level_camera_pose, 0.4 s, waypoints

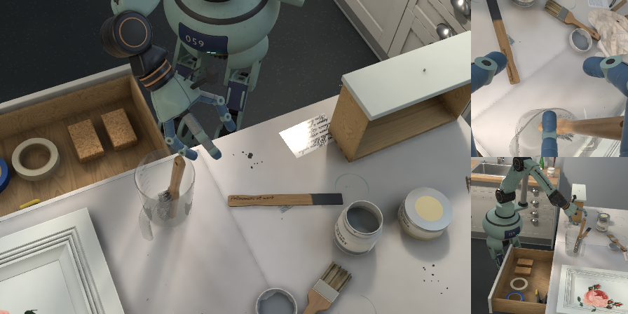R 1 916 599, 60 68 -42, -60 3 -80, 82, tips 0 -55 147, 39 23 146, -41 23 146. Camera 1290, 4 85 53, 100 -5 0
R500729400560568458440503420082t500500500i500500500m500500500

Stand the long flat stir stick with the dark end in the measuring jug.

R512739400550583473457497410056t500517493i490494488m511494489
